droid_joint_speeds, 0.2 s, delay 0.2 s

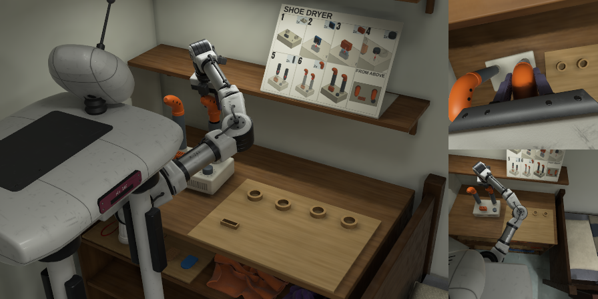R joints 32 103 -72 83 89 -100 50, 832 103 1121, 26 0 -97, 4 -100 1, 42. Torso joints 640. Base. Camera -778 -937 2064, 73 46 -51, 51 -86 -3

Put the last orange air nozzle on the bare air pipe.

[0.01, -0.06, -0.03, 0.04, -0.04, 0.04, -0.03, 0.70, 0.000, 0.000, 0.000, 0.00]
